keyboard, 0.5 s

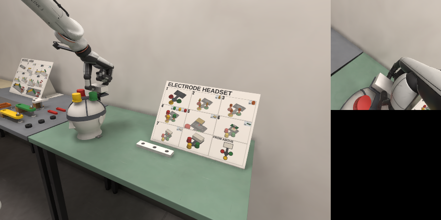R -319 239 879, 2 100 0, 45 -1 89, 24, tips 24 35 154, 24 96 156, 9 64 89, -15 60 79, -31 60 72. Base. Camera 1210, 1 36 93, 100 -4 0

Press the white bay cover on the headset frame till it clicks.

> f9 s1 x15
